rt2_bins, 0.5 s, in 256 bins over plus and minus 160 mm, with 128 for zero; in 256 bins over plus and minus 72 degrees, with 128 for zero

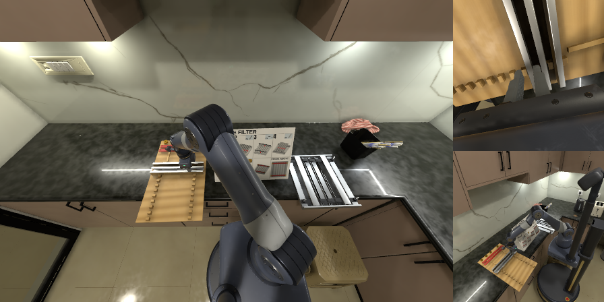R 463 357 76, 0 0 -100, 100 3 0, 19. Base. Head 0 52. Camera 17 155 786, 62 0 -78, 0 -100 0

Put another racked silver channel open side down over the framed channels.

0 128 127 105 128 128 128 210 128 128 128 128 128
